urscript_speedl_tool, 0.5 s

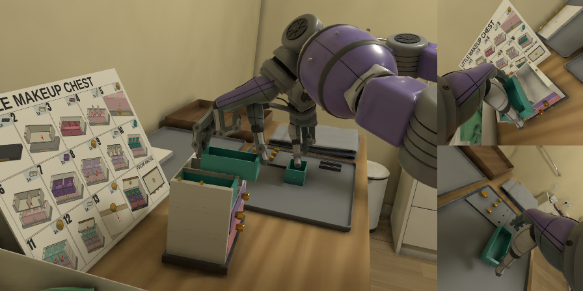R 240 360 1046, 17 98 -6, 27 1 96, 96, tips 15 -12 123, 24 106 124, 6 106 126, -10 41 66. L 44 248 702, -3 98 -21, 98 -1 -22, 95, tips 15 10 124, 24 -100 126, 6 -100 126, -10 -43 56. Base. Camera 426, 3 32 95, 100 -9 0

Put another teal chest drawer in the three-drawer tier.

speedl(in_tool([0.000, 0.000, 0.000, 0.00, 0.00, 0.00]), a=5) # right
rq_move(0) # right
set_thumb([0.000, 0.000, 0.000]) # right
set_index([0.000, 0.000, 0.000]) # right
set_middle([0.000, 0.000, 0.000]) # right
set_ring([0.000, 0.000, 0.000]) # right
speedl(in_tool([0.001, 0.000, 0.006, 0.00, 0.00, 0.00]), a=5) # left
rq_move(44) # left
set_thumb([0.003, -0.001, -0.001]) # left
set_index([0.000, 0.000, 0.000]) # left
set_middle([0.001, -0.002, -0.001]) # left
set_ring([0.000, 0.000, 0.000]) # left
set_base([0.000, 0.000, 0.000])
